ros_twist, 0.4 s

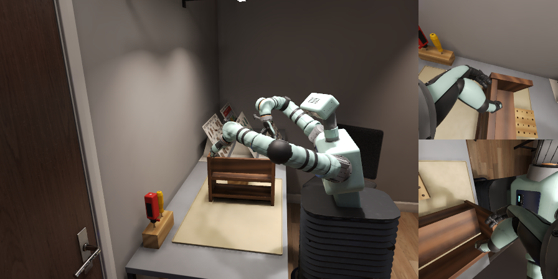R 404 -66 302, 39 56 -74, -83 -14 -54, 43, tips 12 12 104, 18 67 105, 3 67 105. L 619 79 302, 1 -81 -59, -80 -36 49, 43, tips 12 -11 104, 18 -67 105, 4 -67 105. Base. Camera 338 1479 821, 22 -93 -31, -98 -22 -4

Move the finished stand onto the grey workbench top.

right_twist: {linear: {x: -0.063, y: 0.080, z: 0.058}, angular: {x: -0.19, y: 0.49, z: -0.16}}
right_gripper: {position: 0.044}
right_thumb: {thumb_x: 0.000, thumb_y: -0.002, thumb_z: 0.000}
right_index: {index_x: 0.000, index_y: 0.003, index_z: 0.000}
right_middle: {middle_x: 0.000, middle_y: 0.000, middle_z: 0.000}
left_twist: {linear: {x: 0.067, y: -0.076, z: 0.057}, angular: {x: 0.45, y: -0.36, z: -0.43}}
left_gripper: {position: 0.044}
left_thumb: {thumb_x: 0.000, thumb_y: 0.000, thumb_z: 0.000}
left_index: {index_x: 0.000, index_y: -0.002, index_z: 0.000}
left_middle: {middle_x: 0.000, middle_y: -0.003, middle_z: 0.000}
cmd_vel: {linear: {x: 0.000, y: 0.000}, angular: {z: 0.000}}
